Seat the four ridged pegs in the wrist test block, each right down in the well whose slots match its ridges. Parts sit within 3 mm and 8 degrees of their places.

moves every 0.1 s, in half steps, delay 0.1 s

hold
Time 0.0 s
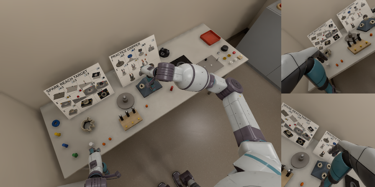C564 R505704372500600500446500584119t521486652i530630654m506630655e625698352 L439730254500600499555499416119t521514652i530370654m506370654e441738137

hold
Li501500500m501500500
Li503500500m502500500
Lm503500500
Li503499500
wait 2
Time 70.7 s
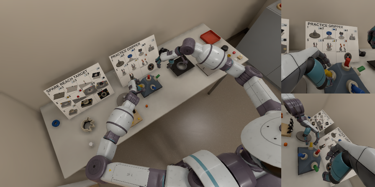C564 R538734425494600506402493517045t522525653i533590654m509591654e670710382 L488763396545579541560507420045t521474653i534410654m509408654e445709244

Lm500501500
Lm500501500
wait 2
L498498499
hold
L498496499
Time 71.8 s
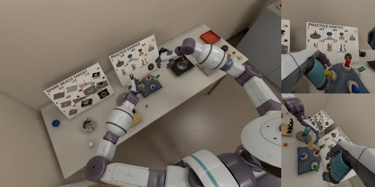C564 R538734425494600506402493517045t522525653i533590654m509591654e670710382 L487762396545579541560507421045t521475653i534410654m509409654e445708244

L475458478e485460476
L467440470
L461426465
L460418462
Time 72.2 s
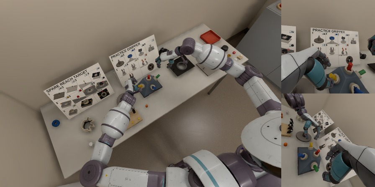C564 R538734425494600506402493517045t522525653i533590654m509591654e670710382 L482752391545579542560507421045t521475653i534410654m509409654e442701239

L460418467
L468432473
L478450481
L489472491
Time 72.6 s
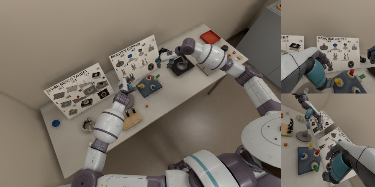C564 R538734425494600506402493517045t522525653i533590654m509591654e670710382 L475737384545579542561507421045t521475653i534410654m509409654e439691230

L495486498
hold
L500500500499500502500
hold
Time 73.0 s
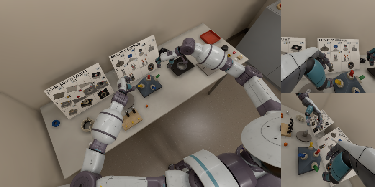C564 R538734425494600506402493517045t522525653i533590654m509591654e670710382 L474734383545579541560507421045t521475653i534410654m509409654e439689228

L500500500
hold
hold
hold
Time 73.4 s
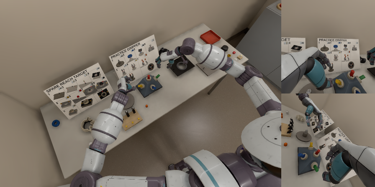C564 R538734425494600506402493517045t522525653i533590654m509591654e670710382 L474734383545579541560507421045t521475653i534410654m509409654e439689228

hold
hold
hold
hold
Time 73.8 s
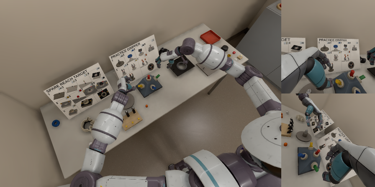C564 R538734425494600506402493517045t522525653i533590654m509591654e670710382 L474734383545579541560507421045t521475653i534410654m509409654e439689228

done
